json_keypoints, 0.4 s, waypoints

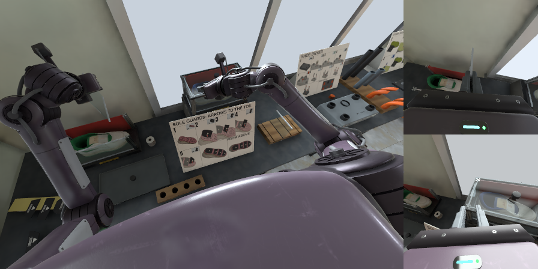R 566 -198 1223, 77 28 -57, 34 -94 -1, 24. L 629 205 1286, 76 10 -64, 13 -99 0, 3. Base. Camera 121 -24 1627, 49 -19 -85, -35 -94 0
{"right": {"points": [473.5, -232.2, 1291.7, 558.1, -177.6, 1222.9, 573.1, -218.5, 1222.6]}, "left": {"points": [537.8, 192.8, 1362.5, 630.7, 193.0, 1285.6, 627.7, 216.1, 1285.6]}, "base": [0.0, 0.0, 0.000]}

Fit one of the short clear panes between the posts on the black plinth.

{"right": {"points": [473.2, -233.5, 1291.6, 557.8, -178.9, 1222.8, 572.8, -219.8, 1222.5]}, "left": {"points": [552.3, 240.6, 1338.9, 643.6, 239.8, 1260.3, 641.6, 259.7, 1260.4]}}
